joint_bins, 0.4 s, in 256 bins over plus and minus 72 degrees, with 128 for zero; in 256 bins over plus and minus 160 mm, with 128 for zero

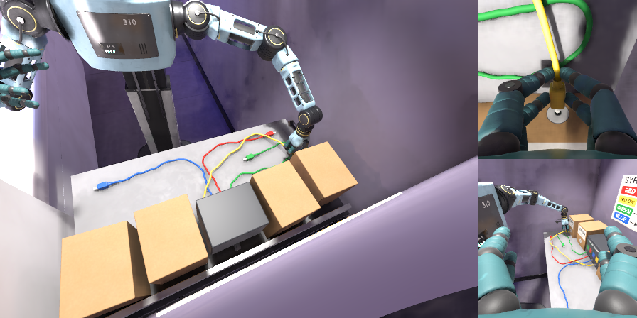R joints 16 35 18 123 -53 89 -127, 354 -164 1307, -4 100 -7, 100 4 -2, 112, tips 19 -66 131, 19 66 131, -19 66 131, -19 -66 131. L joints 48 81 -75 63 97 -59 -99, 401 625 907, 9 2 -100, -18 98 0, 4, tips 19 9 132, 19 -11 132, -19 -15 130, -19 16 130. Torso joints 811. Base. Camera 845 166 1689, -48 22 -85, 21 97 13

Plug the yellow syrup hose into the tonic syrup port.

129 128 127 128 128 128 128 255 128 128 128 128 128 128 128 128 128 128 128 128 141 121 116 117 131 126 124 0 128 128 128 128 128 128 128 128 128 128 128 128 127 128 128 128
